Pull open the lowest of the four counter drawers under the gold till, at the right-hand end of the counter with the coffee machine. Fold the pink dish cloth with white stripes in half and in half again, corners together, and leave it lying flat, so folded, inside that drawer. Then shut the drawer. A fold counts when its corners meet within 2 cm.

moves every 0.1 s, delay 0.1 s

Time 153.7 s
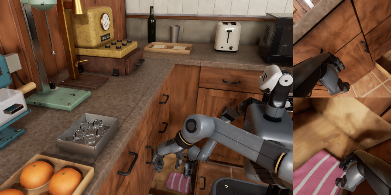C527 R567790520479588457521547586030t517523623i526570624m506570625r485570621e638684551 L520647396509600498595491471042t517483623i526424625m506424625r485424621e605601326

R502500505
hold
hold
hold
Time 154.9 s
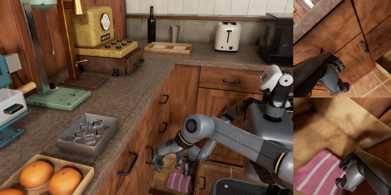C527 R566788516480588457521547586030t517523623i526570624m506570625r485570621e637686550 L520647396509600498595491471042t517483623i526424625m506424625r485424621e605601326

R500510500
R501507500
R501503500
hold
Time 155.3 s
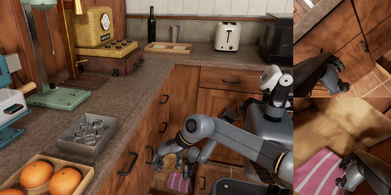C527 R566792516480588457521547586030t517523623i526570624m506570625r485570621e636687549 L520647396509600498595491471042t517483623i526424625m506424625r485424621e605601326

R500500500
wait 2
R500501500e497498501
R500503500
hold
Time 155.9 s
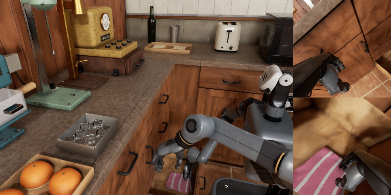C527 R566792516480588457521547586030t517523623i526570624m506570625r485570621e636687549 L520647396509600498595491470042t517483623i526424625m506424625r485424621e605600326

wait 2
R500501500
R500502500
R500502500
hold
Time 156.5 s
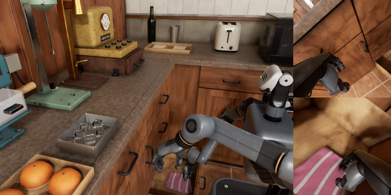C527 R566793516480588457521547586030t517523623i526570624m506570624r485570621e636687549 L520647396509600498595491471042t517483623i526424625m506424625r485424621e605600326

hold
R500501500
R500503500r500501500
hold
Rr500501500
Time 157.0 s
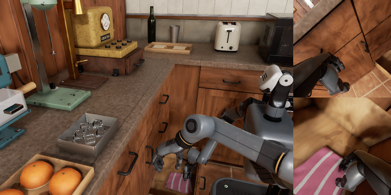C527 R566793516480588457521547586029t517523623i526570624m506569624r485570621e635688548 L520647396509600498595491471042t517483623i526424625m506424625r485424621e605600326

hold
Rr500502500
Rm500502501
R500501501
R501501504
R503501507
R504501509m500503501
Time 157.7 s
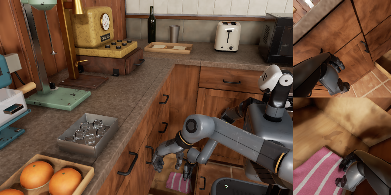C527 R566793517480588457521547586029t517523623i526570624m506569624r485570621e636687549 L520647396509600498595491471042t517483623i526424625m506424625r485424621e605600326

R504501510r500502501
R504501510
R503502508
R503502506m500504501
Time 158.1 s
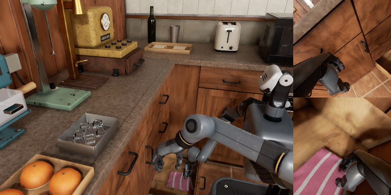C527 R567793521479588457521547586029t517523623i526570624m506569624r485570621e637686550 L520647396509600498595491471042t517483623i526424625m506424625r485424621e605600326

Rm500504502
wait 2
R501502501m500505501
hold
R500503501500501500500r500503500
R498503502500502500500
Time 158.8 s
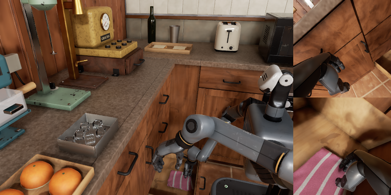C527 R568793522479588457521547586029t517523623i526570624m506569624r485570621e638686550 L520647396509600498595491471042t517483623i526424625m506424625r485424621e604600326

R496503503500502500500m500506502
R494503503500503500500
R492502503500504500500
R492502503499504500500m500507502r500502501
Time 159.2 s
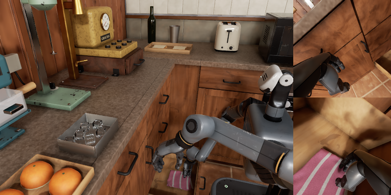C527 R566794523478588458525547585029t517523623i526569624m506569624r485571621e636686550 L520647396509600498595491470042t517483623i526424625m506424625r485424621e605600326

R492503503499504500500
R492503503500504500500
R491503503500504500500
R492503502499503500500e492501498
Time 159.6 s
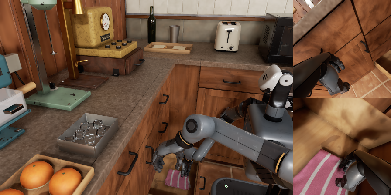C527 R562793524477588459530547583029t517523623i526569624m506569624r485571621e634687548 L520647396509600498595491471042t517483623i526424625m506424625r485424621e605600326

R494503502499503500500
R495503501m500507502r500501501
R497503500500501501500
R499503500
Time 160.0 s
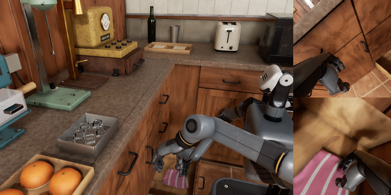C527 R559793525475588460533547582030t517523623i526569624m506570625r485571622e632687548 L520647396509600498595491471042t517483623i526424625m506424625r485424621e605600326

hold
hold
R498503501
R496503501r500500499
R493503502
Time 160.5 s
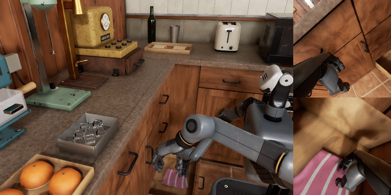C527 R558793525475588460534547582030t517523623i526569624m506570625r485571621e631687548 L520647396509600498595491471042t517483623i526424625m506424625r485424621e605600326

R490503503m500506502
R488502503
R489502503
R491501503r500501501
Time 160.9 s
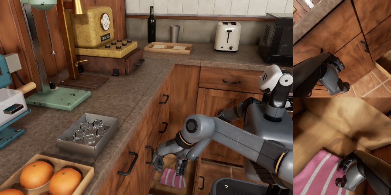C527 R554793527475588460534547582030t517523623i526569624m506570625r485571621e628688547 L520647396509600498595491471042t517483623i526424625m506424625r485424621e605600326

R493500502500499500500t500497500i500503500m500508501r500503501
R496495500502498499500m500508501r500503500
R500489498504497498500i500503501m500508501r500504500
R502487496506495497500t500496501i500505501m500506500r500504500
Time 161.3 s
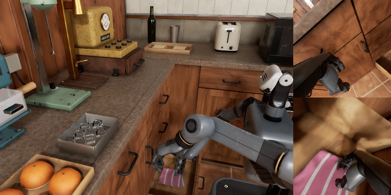C527 R552791527478590462532544584038t517521623i526573625m506578626r485574621e627687547 L520647396509600498595491471042t517483623i526424625m506424625r485424621e605600326

R504489494508493496500t500496500m500500499
R507494492510491496500t500493500i501506500m500501499r500505500e492499499
R509499489512490496500t500498500i500502499m500498499r500501500e491502496
R510501488514489496500t500494500i501506499m500504499r499506500
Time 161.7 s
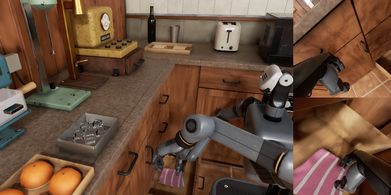C527 R555788524488596474523529593047t517515624i526578625m506579625r485579621e624687547 L520647396509600498595491471042t517483623i526424625m506424625r485424621e604601326

R510502487514488496500t500498500i500502500m500501500r500502500
R510502487514489496500t500493500i501507500m500506500r499507500
R510503487513489496500t500498500i500502500m500502500r500502500
R507506488512489497500t500493500i501506500m500507500r499506500
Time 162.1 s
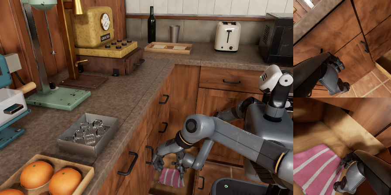C527 R561789518497600495505505600057t517510624i527584625m506584624r484584621e620691542 L520647396509600498595491471042t517483623i526424625m506424625r485424621e604601326

R504509490511491498500t500498500i500501500m500502500r500502500
R501508493508494498500t500493500i501506500m500506500r499506500
R499506495505496499500
hold
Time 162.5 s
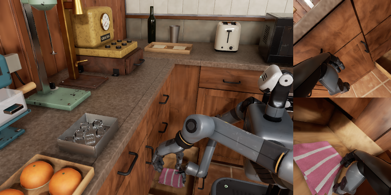C527 R561792516500600505496495600069t516504624i527590625m506590625r484590621e617694537 L520647396509600498595491471042t517483623i526424625m506424625r485424621e605601326

R500501499501499500500
hold
hold
R498502501499498498500
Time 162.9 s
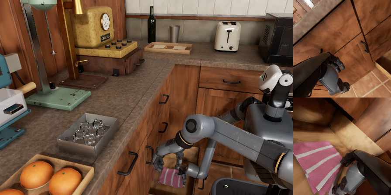C527 R561793516500600506495494600072t516503624i528591625m506591624r483591621e617694536 L520647396509600498595491471042t517483623i526424625m506424625r485424621e605601326

R497505502499496495500
R497508501500495495500
R498509500500496496500e492500496
R503512499e495502496
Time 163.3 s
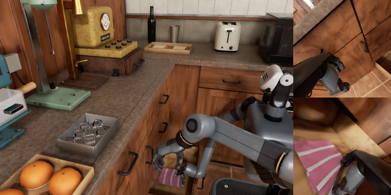C527 R559793517504600506490494599072t516502624i528591625m506591624r483591621e615694535 L521647396508600498595492470042t517483623i526424625m506424625r485424621e604600326

R501501500500501500500 L497502501
R502501499
R502501499
hold
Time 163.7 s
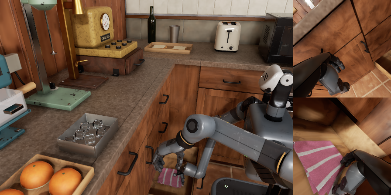C527 R559793517503600506491494599072t516502624i528591625m506591624r483591621e615694535 L520647396509600498595491471042t517483623i526424625m506424625r485424621e605600326

hold
R500497500500500500500
R500494500
R500491502
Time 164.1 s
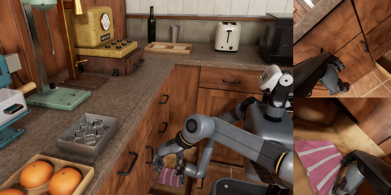C527 R558792517503600506490494599072t516502624i528591625m506591624r483591621e615694536 L520647396509600498595491471042t517483623i526424625m506424625r485424621e605601326

R501493501 L500499500
L500500501
hold
hold
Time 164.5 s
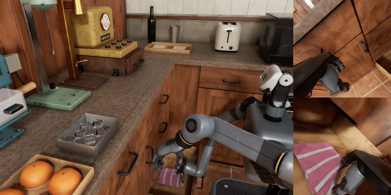C527 R559790517503600506491494599072t516502624i528591625m506591624r483591621e615693537 L520647396509600498595491470042t517483623i526424625m506424625r485424621e604601326

hold
R500501500
R500502500
R499502499
hold
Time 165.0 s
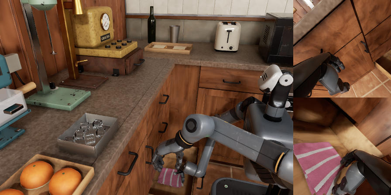C527 R559791517503600506491494599072t516502624i528591625m506591624r483591621e615693537 L520647396509600498595491470042t517483623i526424625m506424625r485424621e604600326

hold
R500500501
hold
hold
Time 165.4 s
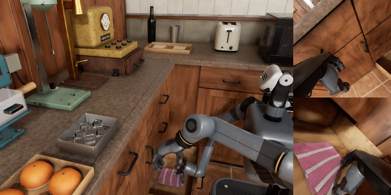C527 R558791517503600506491494599072t516502624i528591625m506591624r483591621e615693537 L520647396509600498595491470042t517483623i526424625m506424625r485424621e605600326

Rt500498500i500502500m500502500r500502500
R500500501t500497500i500503500m500503500r500503500
R500500502t500497500i500503500m500504500r500504500
R500500502i500502500
R500500502t500497500i500503500m500503500r500503500
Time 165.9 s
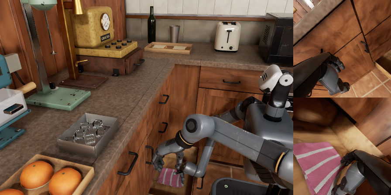C527 R558791518503600507491494599079t516499624i528594625m506595625r483595621e615693537 L520647396509600498595491471042t517483623i526424625m506424625r485424621e605600326

R500500502
R500500502t501496500i500504500m500504500r500504500
R499501502m500503500
R499501502t500496500i500504500m500504500r500504500
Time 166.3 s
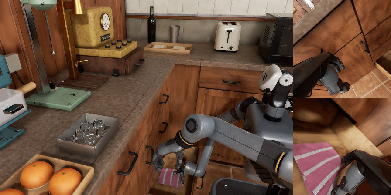C527 R558791519503600507491494599087t517495624i528598625m506598625r483599622e616693537 L520647396509600498595491471042t517483623i526424625m506424625r485424621e605600326

R500500502t500498500
R500499502t500497499i500503500m500504500r500504500
R500500502
hold
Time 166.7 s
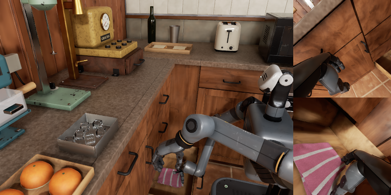C527 R558791520503600506491494599095t517492623i529603625m506603625r482603622e616692538 L520647396509600498595491471042t517483623i526424625m506424625r485424621e605600326

Rt500499500
hold
hold
R499499500500500497500t500502501i500499500m500498500r500498499
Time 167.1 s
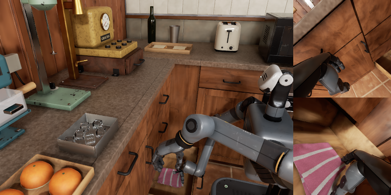C527 R558791520503600506491494599096t517490623i529602625m506603625r482603622e616692538 L520647396509600498595491471042t517483623i526424625m506424625r485424621e605600326

R498498499501500494500t500505501i500497500m500497500r500499499
R497497498501499490500t500505501i500495500m500495500r500496500
R497498498502499487500i500495500m500495500r500495500
R498499498502500487500i500496500m500495500r500495500
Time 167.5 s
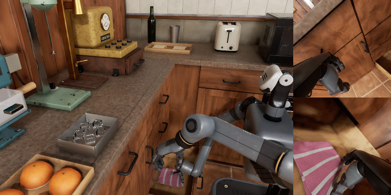C527 R558790519519598509489493599085t517495624i528596625m506597625r483598621e612693535 L520647396509600498595491471042t517483623i526424625m506424625r485424621e605600326

R499501498502500488500i500496500m500495500r500495500
R500504498501501489500r500496500 L500500500
R500505497501501490500t500499500i500499500m500499500r500496500
R501506498501501491500t500512502i499492501m500495500
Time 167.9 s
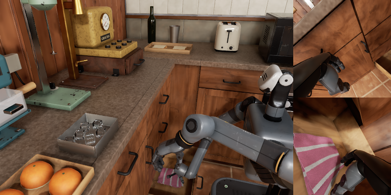C527 R558791518534594510489493599081t517496624i528593625m506594625r483593621e606694528 L520647396509600498595491471042t517483623i526424625m506424625r485424621e605600326

R501506498501501492500t500502499i500498500m500497500r500498500
R501504498501501494500
R501502498501501496500t500496498
R500501499500500498500t500501499
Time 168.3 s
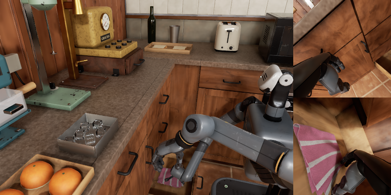C527 R559793518543590511490493599075t517499624i528591625m506591625r483592621e603696523 L520647396509600498595491471042t517483623i526424625m506424625r485424621e605600326

Rt500506501i500497500m500499500
Rt500513501i499492500m500496500
Rt500502500i500499500m500499500
Rt500497499i500503500m500502500
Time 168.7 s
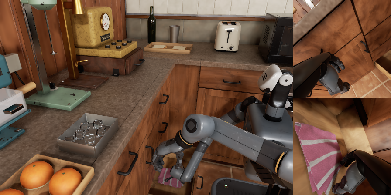C527 R559793518543590511490493599063t517508624i527586625m506588625r483592621e603696523 L520647396509600498595491471042t517483623i526424625m506424625r485424621e605600326

R500502500501499500500
R499504500502498500500
R499506499i500501500
R499506499501499500500
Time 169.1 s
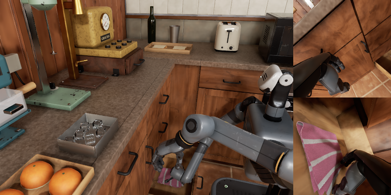C527 R558795517543589513488492599072t517502623i528590625m506591625r483592621e603696521 L520647396509600498595491471042t517483623i526424625m506424625r485424621e605600326

R500505500501499500500
R500505500e497499498
Re498499499
Rt503500501
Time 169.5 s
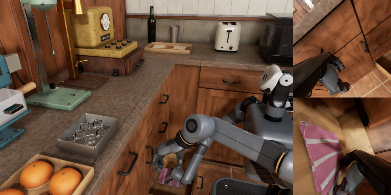C527 R558796518543589514487491599072t514502623i528591625m506591625r483592621e601696520 L520647396509600498595491471042t517483623i526424625m506424625r485424621e605600326

Rt504501501
hold
Rt505499500i500502499m500502500r500501500
Ri500503499
R502504501t506497500i500505500m500503500r500503500
R502504502t506496500i500505500m500503500r500503500
R502504502t507497501i500503500m500501500r500502500
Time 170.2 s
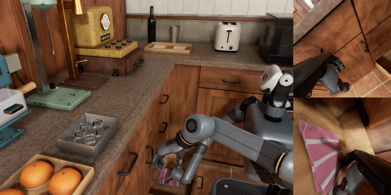C527 R558796518543589513487492599078t515500623i528595625m506594625r483594621e602696520 L520647396509600498595491471042t517483623i526424625m506424625r485424621e604600326

R502504501t507494501i500504500m500503500r500503500
R502504501t508496501m500502500r500502500
R502504501t508492500i501506500m500505500r500504500
R502504501t508492499i501505500m500505500r500504500
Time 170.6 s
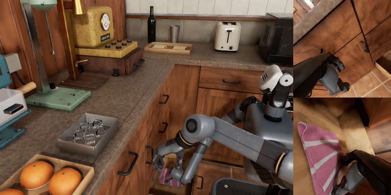C527 R558796519543589513487492599086t515496624i528600625m506597625r483597621e602696521 L520647396509600498595491470042t517483623i526424625m506424625r485424621e604600326

R502504501t508491498i500505499m500505500r500505500
R502504501t508492498i500503499r500504500
R502504501t507493498i500501500m500503500r500503500
R502503501i500499500
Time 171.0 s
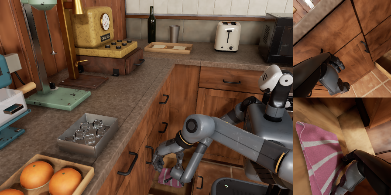C527 R558796520543589513487492599096t518488622i529604624m506603625r482603621e602696521 L520647396509600498595491471042t517483623i526424625m506424625r485424621e605600326

Rt506497499i500499500m500501500
Rt502500500i500498501r500499500
Rt499509503i500495502m500497500r501494500
Rt498517504i499490502m500494500r501493500
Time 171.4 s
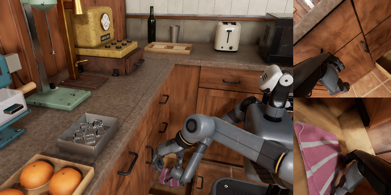C527 R558796520543589513487492599096t519486621i529602625m506603625r482602621e602696521 L520647396509600498595491471042t517483623i526424625m506424625r485424621e605600326

R502503500t499514504i499492501m500495500
Rt501508502i500496500r500497500
Rt502502501r500497500
Rt502501500
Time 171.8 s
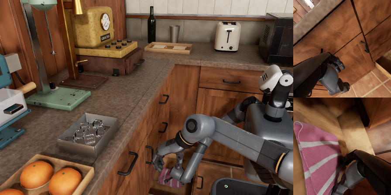C527 R558796520543589513487491599086t514495624i528596626m506598625r483595621e602696521 L520647396509600498595491471042t517483623i526424625m506424625r485424621e605600326

R502503500t502501501r500497500
R502501500t502500500
R502498500
R502494500i500500499
R501490500t501499500
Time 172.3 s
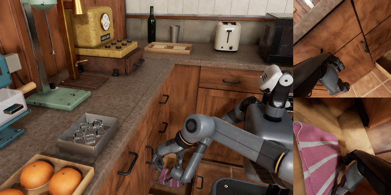C527 R558794520543589514487491599086t516494624i528595625m506598625r483592621e602695522 L520647396509600498595491471042t517483623i526424625m506424625r485424621e604601326

R500491500i500502500m500501500r500502500
R500494499i500503500r500505500
R500498498499500500500t500501500i500503500r499507500
R501500498t500502500i500499500m500499500r500503500
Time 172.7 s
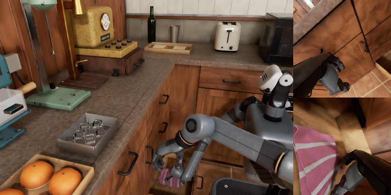C527 R558792520543589514487491599088t516493624i528598625m506599625r483596621e603695525 L520647396509600498595491471042t517483623i526424625m506424625r485424621e604601326

R501501498499501500500t500503501
R500501497499501500500t500511502i500493501m500496500r500497500
R500501497499501500500t500503500i500498500
R501501497t500500499i500497500m500495500r500495500
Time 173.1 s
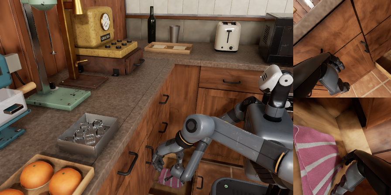C527 R558792519543590512488492599078t517500625i528594626m506596625r483596621e603695524 L520647396509600498595491471042t517483623i526424625m506424625r485424621e604600326

R501501498499500500500t500497498i500499499
R500501498498500500500t500500499i500497499m500497500r500497500
R500500498t500503500r500498500
R500500498t500506501i500497501m500497500
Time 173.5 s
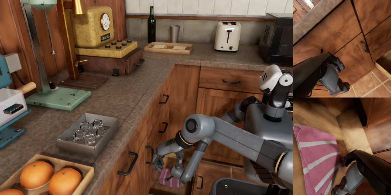C527 R559792517543590510489495599075t517500624i528591624m506592625r483592621e603695524 L520647396509600498595491471042t517483623i526424625m506424625r485424621e605600326

Rt501514501i499493501m500495500
Rt500499500i500499500m500500499
Rt500503500i500498500m500499500
Rt500495499i500504499m500503500
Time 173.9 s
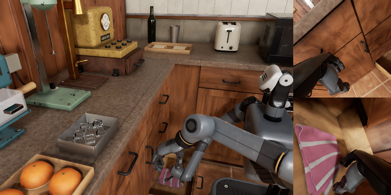C527 R559792517543590510489494599066t517506624i527587625m506589624r483591621e603695524 L520647396509600498595491471042t517483623i526424625m506424625r485424621e604600326

R500500500500501500500m500501500r500499500
R500499499500503500500t500497499i500502500
R500498498500506501500t500501500i500498500m500497500r500497500
R500496497500511503500t500503500i500496500m500499500
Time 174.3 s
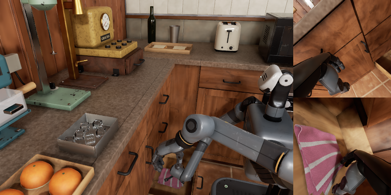C527 R558792517543590508493494600069t517504624i527589625m506590624r484590621e603695524 L520647396509600498595491471042t517483623i526424625m506424625r485424621e604600326

R501495496500514504500t500512500i499492500m500497500r500495500
R500495495500516504500t500504500i500497500m500496500e499500498
R500494494501517504500t500508500i500495500m500496500r500495500e498500498
R500494494501517504500t500500499i500499500m500498500r500498500
